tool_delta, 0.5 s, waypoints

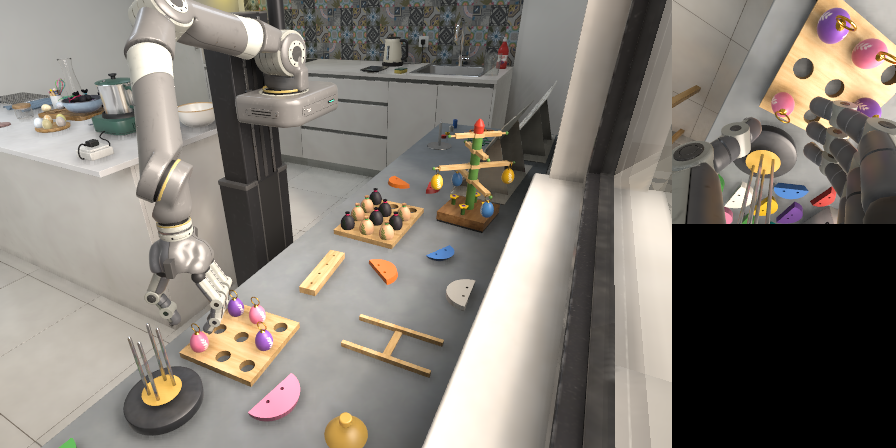R -302 549 653, 0 100 -8, 100 0 2, 51, tips 0 -38 176, 30 36 178, 0 36 178, -30 36 178. Base. Camera 1451, -2 48 88, 100 3 0

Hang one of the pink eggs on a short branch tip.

R507498558500500500501t500501500i500500500m500501500r500500500 B500500500
